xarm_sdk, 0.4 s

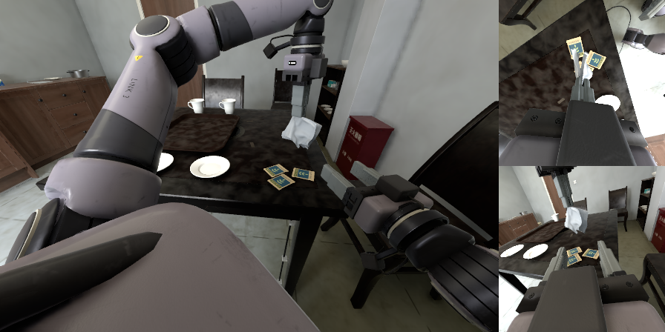R 433 174 883, 43 90 -2, 90 -43 -3, 60. L 483 338 958, 2 -3 -100, -99 -12 -1, 2. Camera 113 70 1080, 52 66 -55, 79 -62 0
right.set_servo_cartesian([433.3, 173.6, 883.1, -124.4, -88.2, 8.7])
right.set_gripper_position(539)
left.set_servo_cartesian([483.1, 337.8, 957.5, -179.2, -2.0, -83.1])
left.set_gripper_position(17)

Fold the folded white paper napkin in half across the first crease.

right.set_servo_cartesian([438.8, 179.1, 877.9, 2.9, -85.1, -117.7])
left.set_servo_cartesian([486.7, 293.7, 965.1, -171.7, -0.2, -113.8])
left.set_gripper_position(18)
